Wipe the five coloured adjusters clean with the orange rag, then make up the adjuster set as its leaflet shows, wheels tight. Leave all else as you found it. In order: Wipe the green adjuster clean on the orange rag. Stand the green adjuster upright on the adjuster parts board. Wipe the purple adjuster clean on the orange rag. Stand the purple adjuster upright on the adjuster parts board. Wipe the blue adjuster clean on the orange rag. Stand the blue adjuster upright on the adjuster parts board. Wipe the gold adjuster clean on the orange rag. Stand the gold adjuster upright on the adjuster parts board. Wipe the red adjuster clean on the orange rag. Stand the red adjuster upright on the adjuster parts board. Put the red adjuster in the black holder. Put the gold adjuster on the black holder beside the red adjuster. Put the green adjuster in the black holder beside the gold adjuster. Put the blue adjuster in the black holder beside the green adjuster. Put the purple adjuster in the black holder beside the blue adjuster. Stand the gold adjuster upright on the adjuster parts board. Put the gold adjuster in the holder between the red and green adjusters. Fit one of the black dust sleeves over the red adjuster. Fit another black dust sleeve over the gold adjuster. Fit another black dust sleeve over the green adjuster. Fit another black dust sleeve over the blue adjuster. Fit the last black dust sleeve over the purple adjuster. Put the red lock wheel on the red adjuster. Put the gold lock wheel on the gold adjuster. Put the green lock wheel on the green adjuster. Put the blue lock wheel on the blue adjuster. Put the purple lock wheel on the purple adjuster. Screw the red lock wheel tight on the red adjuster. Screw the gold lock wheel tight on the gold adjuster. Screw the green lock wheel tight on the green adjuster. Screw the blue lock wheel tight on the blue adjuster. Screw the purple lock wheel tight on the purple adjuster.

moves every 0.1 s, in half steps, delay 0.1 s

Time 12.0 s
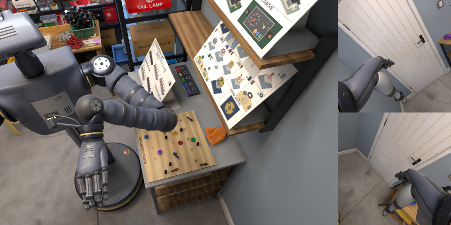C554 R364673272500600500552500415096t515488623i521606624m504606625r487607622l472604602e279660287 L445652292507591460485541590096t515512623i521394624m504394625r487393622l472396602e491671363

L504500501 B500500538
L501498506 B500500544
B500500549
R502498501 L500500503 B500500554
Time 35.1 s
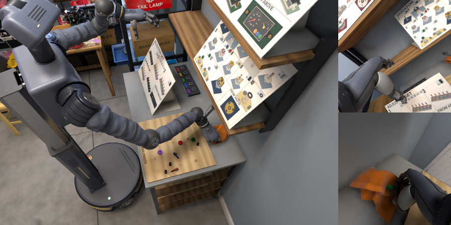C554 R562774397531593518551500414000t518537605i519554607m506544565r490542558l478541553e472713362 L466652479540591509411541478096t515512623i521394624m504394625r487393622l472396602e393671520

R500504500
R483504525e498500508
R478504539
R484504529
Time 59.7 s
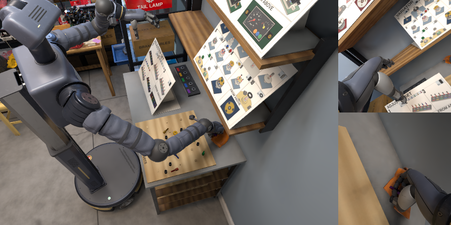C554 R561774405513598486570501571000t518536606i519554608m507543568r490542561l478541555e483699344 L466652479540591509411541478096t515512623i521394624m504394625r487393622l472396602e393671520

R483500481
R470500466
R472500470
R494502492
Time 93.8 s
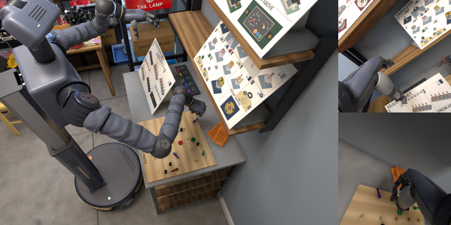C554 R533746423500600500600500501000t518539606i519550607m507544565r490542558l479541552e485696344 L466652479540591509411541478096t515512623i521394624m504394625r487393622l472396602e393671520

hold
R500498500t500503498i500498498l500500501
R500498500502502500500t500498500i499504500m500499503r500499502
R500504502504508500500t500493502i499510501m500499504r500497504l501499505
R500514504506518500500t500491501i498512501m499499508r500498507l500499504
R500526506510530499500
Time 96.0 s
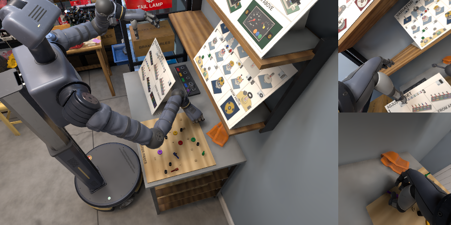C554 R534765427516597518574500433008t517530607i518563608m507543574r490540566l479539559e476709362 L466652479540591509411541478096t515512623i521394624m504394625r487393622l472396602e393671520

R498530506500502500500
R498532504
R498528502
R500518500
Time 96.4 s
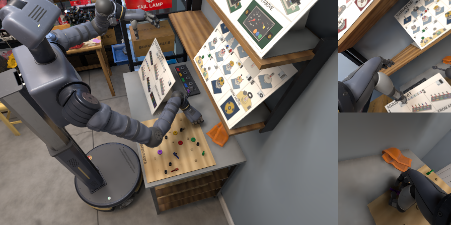C554 R534771428516597518574500433008t517530607i518563608m507543574r490540566l479539559e474711364 L466652479540591509411541478096t515512623i521394624m504394625r487393622l472396602e393671520

R500508498
R500504498
hold
hold
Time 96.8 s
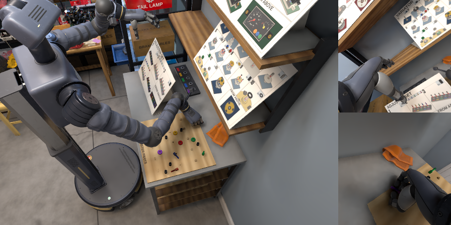C554 R534773428516597518574500433008t517530607i518563608m507543574r490540566l479539559e474711365 L466652479540591509411541478096t515512623i521394624m504394625r487393622l472396602e393671520

hold
Rt500505500i501494500
hold
Ri501494500
Ri500494500
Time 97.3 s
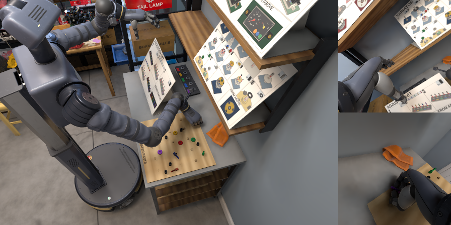C554 R534773428516597518574500433001t517535607i519558608m507543574r490540566l479539559e474711365 L466652479540591509411541478096t515512623i521394624m504394625r487393622l472396602e393671520

Rt500501500i500494500
Rt500502499i501494499
Rt500499498i500498498
Rt501502498i501497497m500500497r500500498l500500498
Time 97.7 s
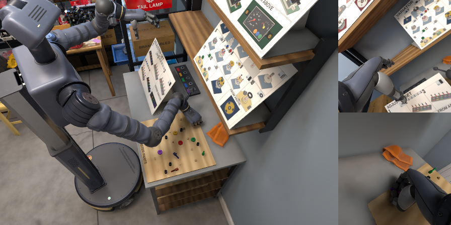C554 R534773428516597518574500433000t517535607i519554609m507543574r490540566l479539559e474711365 L466652479540591509411541478096t515512623i521394624m504394625r487393622l472396602e393671520

Rr500500497
Rt501504499i501497499m500500497l501500497
Rt500504499m500500497r500500497
R500498500m500500497r500500497l500500498
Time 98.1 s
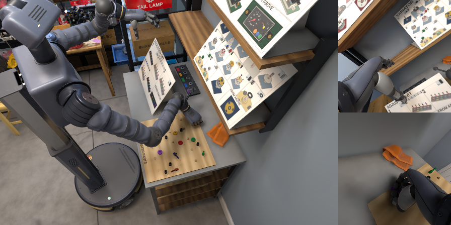C554 R534773428516597518574500433000t518535606i520553608m507543570r491540563l479539556e474711365 L466652479540591509411541478096t515512623i521394624m504394625r487393622l472396602e393671520

R500494500t500504498i500496498m500500497l500500498
R500486500m500500497r500500497l500500498
R500476498500498500500
R498466496500490500500m500501498r499501498l500501498e515488477
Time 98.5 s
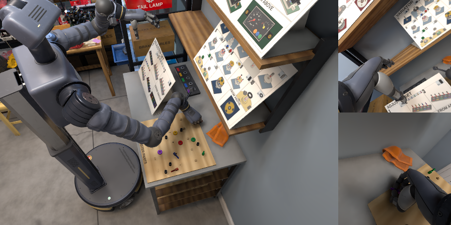C554 R534770428516597518574500433000t517536606i519553608m507543567r491540559l479539554e474711364 L466652479540591509411541478096t515512623i521394624m504394625r487393622l472396602e393671520

R496458494500480500500
R491464491500472500500
R487480487500466500500m500500499r500501499l500501499
R485500487498468502500
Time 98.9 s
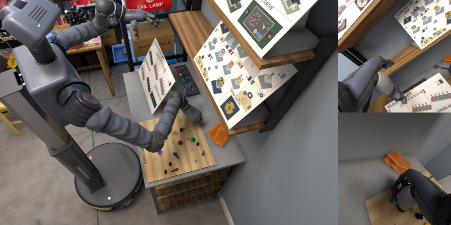C554 R532764426513597521586500448000t517536606i519553608m507544565r490541558l478540553e477708354 L466652479540591509411541478096t515512623i521394624m504394625r487393622l472396602e393671520

R489516491500476500500
R492524493500486500500r500502499
R494520496
R498510498
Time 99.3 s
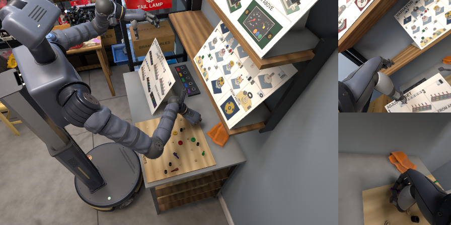C554 R530767425510597522591500459000t517536606i519553608m507544565r490542557l478541552e476708349 L466652479540591509411541478096t515512623i521394624m504394625r487393622l472396602e393671520

hold
hold
hold
R500506500
R500514500
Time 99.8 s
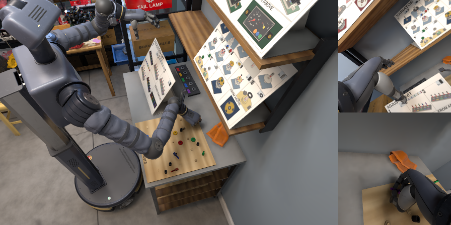C554 R530768425510597522591500459000t517536606i519553608m507544565r490543557l478541552e475709349 L466652479540591509411541478096t515512623i521394624m504394625r487393622l472396602e393671520

R500520500
R500522500
R500518502
R500512500
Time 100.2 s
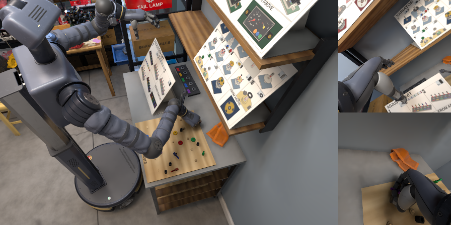C554 R530773425510597522591500459000t517536606i519553608m507544565r490543557l478541552e474710350 L466652479540591509411541478096t515512623i521394624m504394625r487393622l472396602e393671520

hold
hold
hold
Rt500502499i500498499
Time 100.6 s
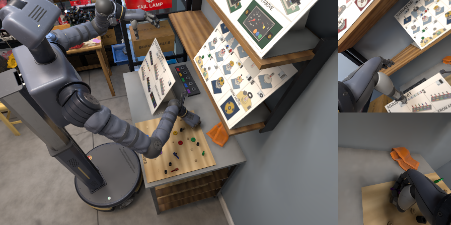C554 R530773425510597522591500459000t517536606i519553608m507544565r490543557l478541552e474710350 L466652479540591509411541478096t515512623i521394624m504394625r487393622l472396602e393671520

Rt500499500i500499500
Rt500498500i500502500
Rt500497501i500503500
Rt500496501i499504499
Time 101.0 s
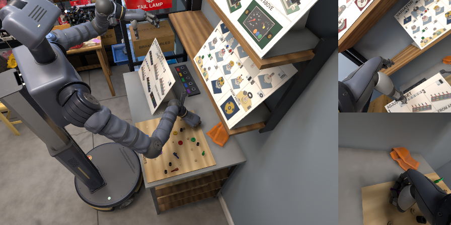C554 R530773425510597522591500459001t517533606i519555608m507544565r490543557l478541552e474710350 L466652479540591509411541478096t515512623i521394624m504394625r487393622l472396602e393671520

Rt500494500i499509500m500500502r500499502l500500502
Rt500498500m500499506r500498503
Rm500500506r500499503l501498505
Rm499500506r500497504
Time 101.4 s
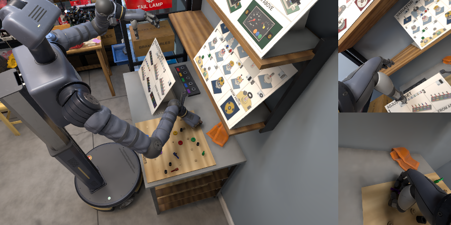C554 R530773425510597522591500459009t517529607i518563608m507543570r490541560l478540555e474710350 L466652479540591509411541478096t515512623i521394624m504394625r487393622l472396602e393671520

Rm499500504r500498504l500500503
Rl500500502
Rr500500502l500500502
R500500500494500502500
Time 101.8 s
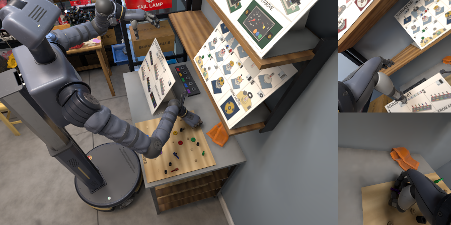C554 R530773425510597522591500459009t517530607i518564608m506543573r490539564l479539558e474710350 L466652479540591509411541478096t515512623i521394624m504394625r487393622l472396602e393671520

R500500500483500509500r500501501e514490527
R500498502469500514500r500501501
R500498504457500519500m500500501r500501501
R500498504453500521500r500500501
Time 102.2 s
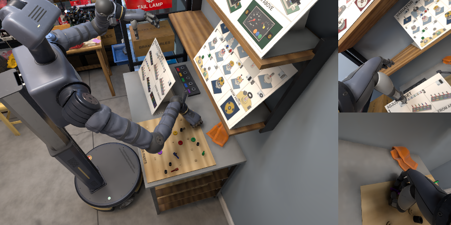C554 R530773424501600501591500459009t517530607i518564608m506543574r490540565l479539559e477708360 L466652479540591509411541478096t515512623i521394624m504394625r487393622l472396602e393671520

R500498502451500523500
R500498502451500523500
R500498502451500523500
R500500502455500521500
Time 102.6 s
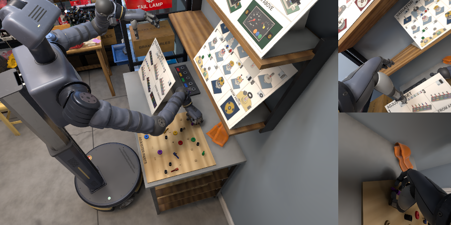C554 R530773423484593467591501459008t517530607i518564608m506543574r490540566l479539559e478703381 L466652479540591509411541478096t515512623i521394624m504394625r487393622l472396602e393671520

R500500502461500516500
R500500500475500510500
R500498498488500503500
hold
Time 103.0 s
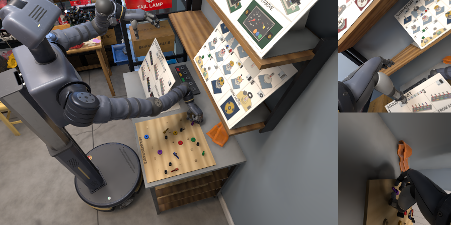C554 R529772423477583449591500458008t517530607i518564608m506543574r490540566l479539559e473698398 L466652479540591509411541478096t515512623i521394624m504394625r487393622l472396602e393671520

R502500498500500500500
hold
hold
hold
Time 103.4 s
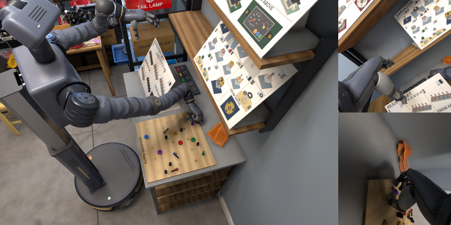C554 R529772423477583449591500458008t517530607i518564608m506543574r490540566l479539559e473697399 L466652479540591509411541478096t515512623i521394624m504394625r487393622l472396602e393671520

hold
R500500500500494500500
R498500500500486500500
R498500498500484500500
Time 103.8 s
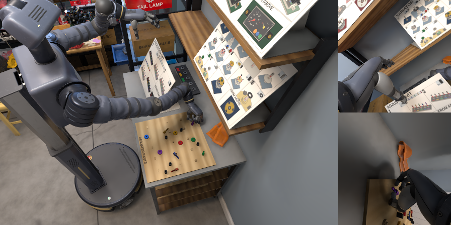C554 R529772423479583448593500463008t517530607i518564608m506543574r490540566l479539559e474699396 L466652479540591509411541478096t515512623i521394624m504394625r487393622l472396602e393671520

R496502498500486500500
R498500500500490500500
R498500500
hold
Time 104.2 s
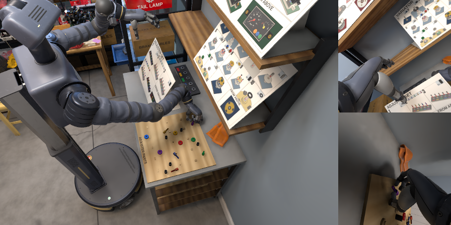C554 R529772423483583447595500470008t517530607i518564608m506543574r490540566l479539559e475701391 L466652479540591509411541478096t515512623i521394624m504394625r487393622l472396602e393671520

hold
Rt500504500i500495500
Rt500505500
Ri500495500
Ri501494500
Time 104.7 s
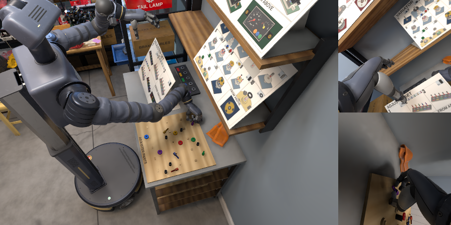C554 R529772423483583447595500470003t517534607i518560608m506543574r490540566l479539559e475701391 L466652479540591509411541478096t515512623i521394624m504394625r487393622l472396602e393671520

Rt500501500
Rt500502500i501494500
Rt500502499i500494499
Rt500499499i500499499
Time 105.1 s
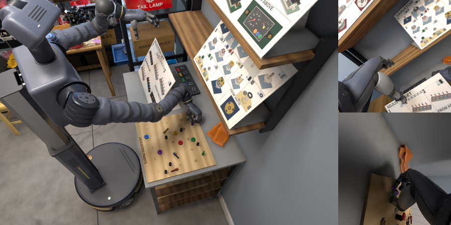C554 R529772423483583447595500470000t517535607i519555609m506543574r490540566l479539559e475701391 L466652479540591509411541478096t515512623i521394624m504394625r487393622l472396602e393671520

Rt501501498i501498498m500500499r500501499
Rt501503498i501497498m500500497r500500497l500500497
Rt500502499i500498499
Rm500500497r500500497
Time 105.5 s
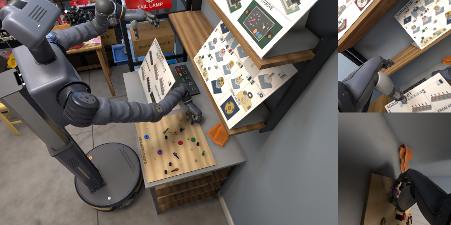C554 R529772423483583447595500470000t518535606i519554608m506543572r490540564l478539558e475701391 L466652479540591509411541478096t515512623i521394624m504394625r487393622l472396602e393671520

Rm500500497l501501498
Rr500501498
Ri500498499m500501498
R500498500500502500500
R502494500502508500500
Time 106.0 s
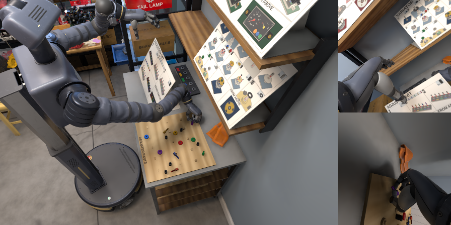C554 R529772423483583447595500470000t517535606i519554608m506544569r491541561l479540555e475701391 L466652479540591509411541478096t515512623i521394624m504394625r487393622l472396602e393671520

R504488498506514498500
R502482498521516491500
R502480496537514484500e529512412
R502480494549508479500
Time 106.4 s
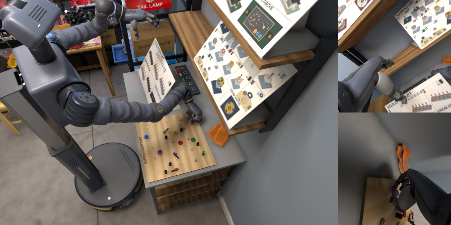C554 R529770423482589458592500461000t517535606i519554608m506544568r491541561l479540555e478701383 L466652479540591509411541478096t515512623i521394624m504394625r487393622l472396602e393671520

R500480494559504474500
R500482496566502470500t500503499i500497499r499501499
R500488498572500468500m500500499l500500499
R500492498574500467500t501504499i501496498m500500498r499501498
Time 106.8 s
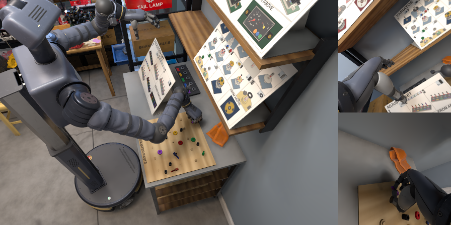C554 R530766424501600500591499458000t517535606i519554608m506544568r490541560l479540555e478707356 L466652479540591509411541478096t515512623i521394624m504394625r487393622l472396602e392671520

R500496500574500467500m500500497r500501498l500500498
R500498500574500467500r500501498e458516406
R500498500574500467500l500501499
R500500502564498470500l500501499
